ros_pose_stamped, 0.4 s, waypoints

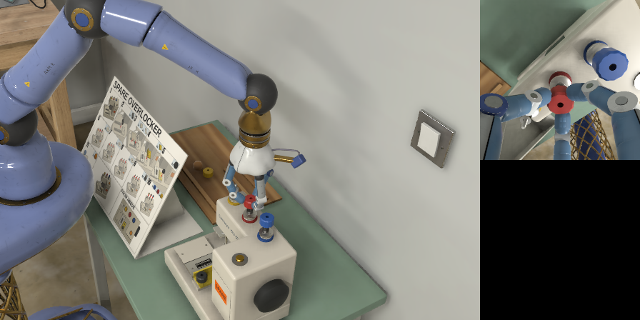R 357 -425 265, 0 0 -100, -100 -9 0, 21, tips 0 -19 144, 19 6 144, -13 11 144. Base. Camera -288 -1024 1037, 57 56 -61, 72 -69 4
pose: {position: {x: 0.3571, y: -0.4250, z: 0.2652}, orientation: {x: -0.737, y: 0.676, z: -0.001, w: 0.001}}
gripper: {position: 0.0213}
thumb: {thumb_x: 0.0000, thumb_y: -0.0187, thumb_z: 0.1441}
index: {index_x: 0.0190, index_y: 0.0055, index_z: 0.1443}
middle: {middle_x: -0.0134, middle_y: 0.0113, middle_z: 0.1440}
base: {forward: 0.0000, left: 0.0000, turn_left: 0.000}

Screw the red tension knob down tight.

pose: {position: {x: 0.3573, y: -0.4259, z: 0.2661}, orientation: {x: -0.508, y: 0.861, z: -0.002, w: 0.001}}
gripper: {position: 0.0063}
thumb: {thumb_x: 0.0000, thumb_y: 0.0052, thumb_z: 0.1298}
index: {index_x: -0.0176, index_y: -0.0042, index_z: 0.1190}
middle: {middle_x: 0.0116, middle_y: -0.0118, middle_z: 0.1223}
